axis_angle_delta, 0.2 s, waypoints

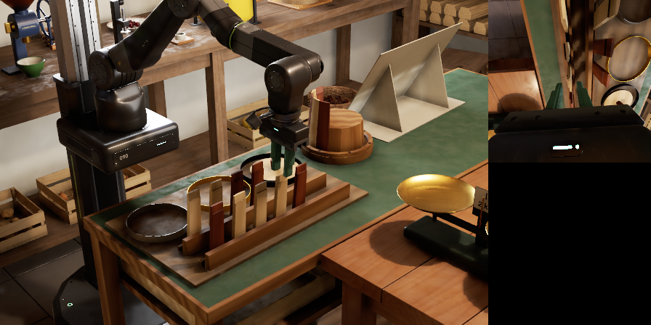R 743 16 177, -8 0 -100, -100 -4 8, 27. Base. Camera 1838 -976 936, -70 56 -45, 64 77 -4

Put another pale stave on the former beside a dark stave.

position: -0.3 0.0 -3.1; rotation: -0.90 0.44 0.00 0.5
base: 0.0 0.0 0.0
